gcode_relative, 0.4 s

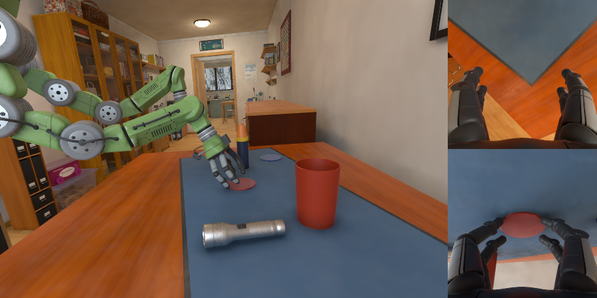R 559 -403 27, 27 -42 -87, 85 53 1, 62, tips 18 -39 146, 18 39 147, -18 38 146, -18 -38 146. L 621 -38 131, 11 -12 -99, -98 -18 -8, 126, tips 18 74 147, 18 -74 147, -18 -74 147, -18 74 147. Camera 128 -907 293, 60 76 -25, 77 -63 -7

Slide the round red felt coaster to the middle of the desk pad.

T1 G91 G1 X12.9 Y-49.4 Z-0.3 A0.0 B0.0 C0.0 S61.3
T2 G91 G1 X0.1 Y-0.4 Z0.0
